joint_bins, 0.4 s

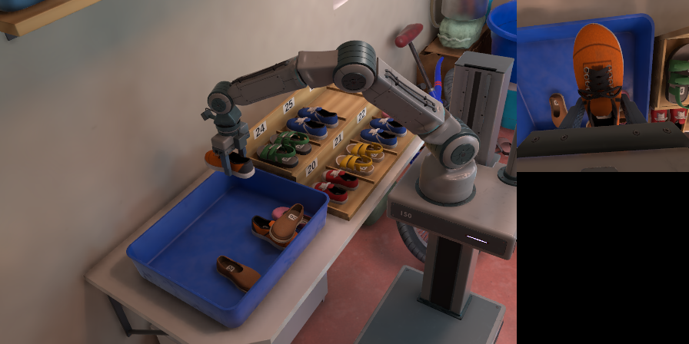R joints 42 39 -27 76 18 69 20, 377 -507 218, 1 0 -100, -100 1 -1, 59. Torso joints 609. Base. Camera 1201 318 1076, -59 -53 -61, -59 80 -12

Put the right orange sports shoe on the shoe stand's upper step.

142 94 120 182 120 107 97 114 128 128 128 128
